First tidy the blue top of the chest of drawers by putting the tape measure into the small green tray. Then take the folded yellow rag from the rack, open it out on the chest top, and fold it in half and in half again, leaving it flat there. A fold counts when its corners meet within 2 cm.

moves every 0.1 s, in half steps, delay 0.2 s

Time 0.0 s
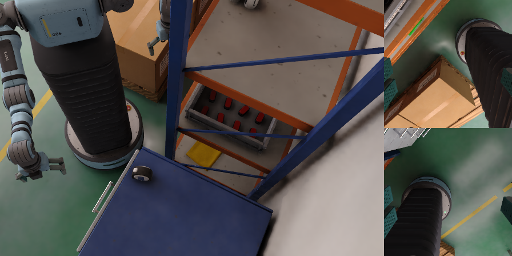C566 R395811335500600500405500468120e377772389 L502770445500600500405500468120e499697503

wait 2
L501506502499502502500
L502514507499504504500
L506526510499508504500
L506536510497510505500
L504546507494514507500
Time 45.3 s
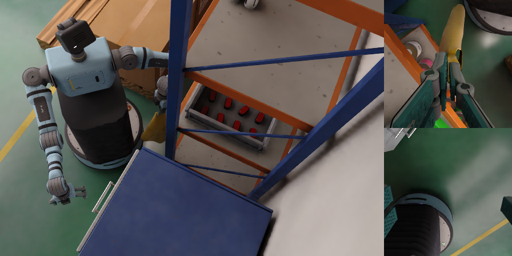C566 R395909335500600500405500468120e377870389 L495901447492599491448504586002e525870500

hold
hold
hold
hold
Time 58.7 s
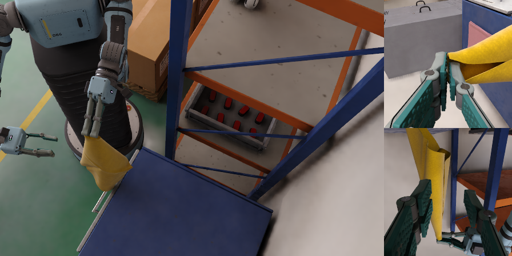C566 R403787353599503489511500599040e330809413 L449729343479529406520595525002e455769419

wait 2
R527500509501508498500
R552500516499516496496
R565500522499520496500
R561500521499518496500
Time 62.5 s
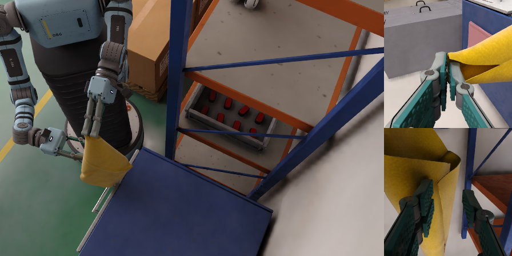C566 R435788350597500475525500597036e362815415 L449729343479529406520595525002e455769419

hold
hold
hold
hold
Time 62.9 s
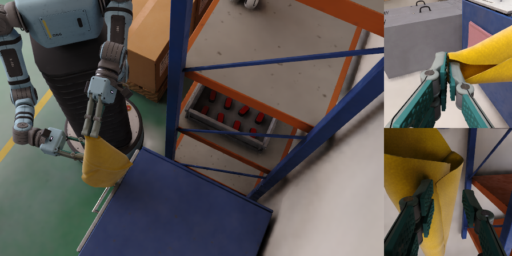C566 R435788350597500475525500597036e362815415 L449729343479529406520595525002e455769419

hold
hold
hold
hold
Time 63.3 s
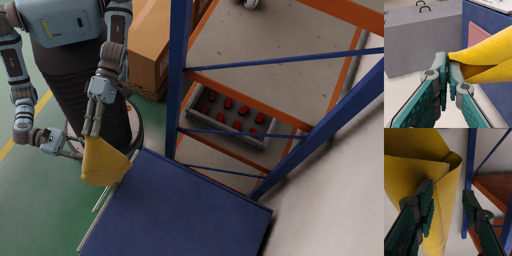C566 R435788350597500475525500597036e362815415 L449729343479529406520595525002e455769419

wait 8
R506500491
R515502483
R524502482
R525502486
R517500492
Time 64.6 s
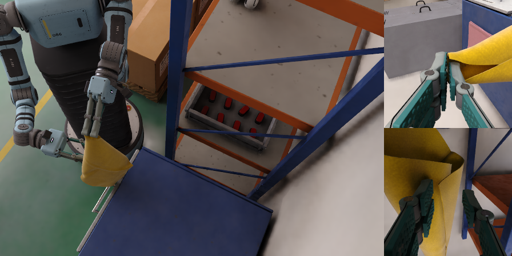C566 R436788348597499476524500597036e363814414 L449729343480529406520595525002e455769419

hold
hold
hold
hold
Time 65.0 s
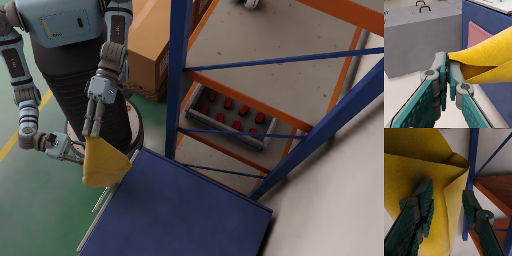C566 R440789346597500476524500597036e366813413 L450729343479529406520595525002e455769418

hold
hold
hold
hold
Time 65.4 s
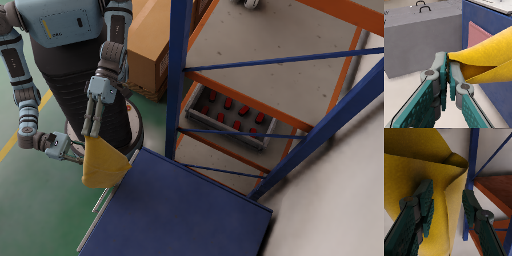C566 R439789346597500475525500597036e366813413 L449729343480529406520595525002e455769419

R504500499
R511500499
R521500497
R528498497
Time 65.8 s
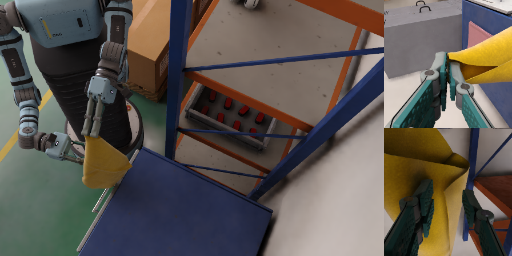C566 R440789346597500476524500597036e367812413 L449729343480529406520595525002e455769418

R524498496
R515500498
R506500500
hold
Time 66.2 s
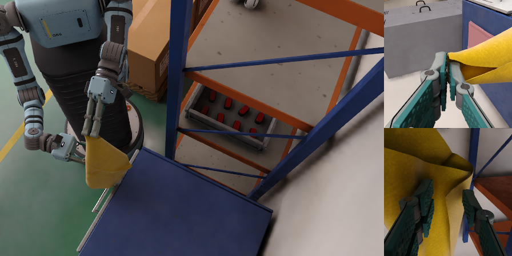C566 R445789345597500476524500597036e371811412 L450729343479529406520595525002e455769419

hold
hold
hold
hold
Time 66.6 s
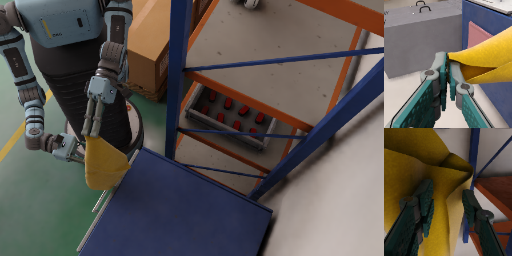C566 R445789345597500475525500597036e371811412 L449729343479529406520595525002e455769419

hold
hold
hold
hold
hold
